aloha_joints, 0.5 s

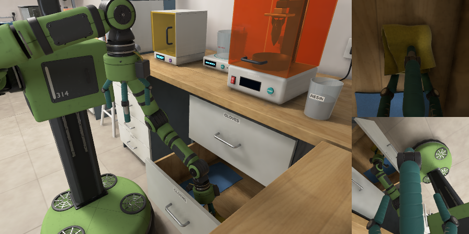R joints 109 6 -81 86 -71 102 -96, 410 51 937, 0 0 -100, 0 -100 0, 102. L joints 11 17 -6 58 21 -50 24, 470 328 370, 31 0 -95, 47 -87 16, 49. Torso joints 536. Camera 900 -177 1196, -70 54 -47, 62 78 -1
[0.184, 0.299, -0.103, 1.014, 0.369, -0.879, 0.423, 0.48, 1.909, 0.098, -1.409, 1.499, -1.242, 1.780, -1.679, 1.00, 0.536]

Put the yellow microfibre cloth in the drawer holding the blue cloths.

[0.237, 0.300, -0.121, 0.966, 0.363, -1.001, 0.430, 0.62, 1.909, 0.098, -1.408, 1.499, -1.242, 1.779, -1.679, 1.00, 0.536]
